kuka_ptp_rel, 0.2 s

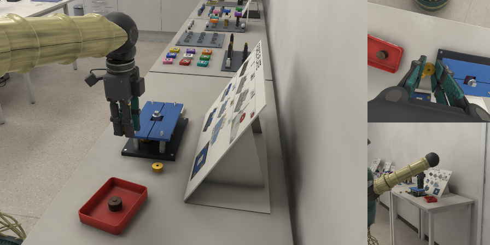R joints 122 33 68 107 114 79 -97, 687 -55 936, 1 1 -100, 29 96 1, 23. Torso joints 464. Base. Camera 822 -769 1358, 1 87 -50, 100 0 1

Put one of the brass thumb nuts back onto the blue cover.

PTP_REL {A1 -2.01, A2 -1.34, A3 2.90, A4 -1.29, A5 -0.89, A6 1.55, A7 -18.70}
GRIP(17.3)
